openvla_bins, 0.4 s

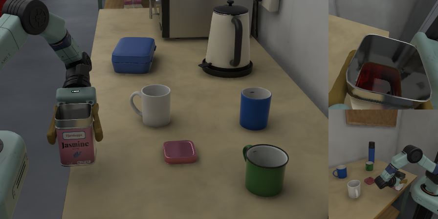R -188 53 890, 11 73 -67, -99 6 -10, 82. Camera 570, 0 -89 -46

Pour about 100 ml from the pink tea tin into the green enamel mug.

140 126 131 127 125 126 168
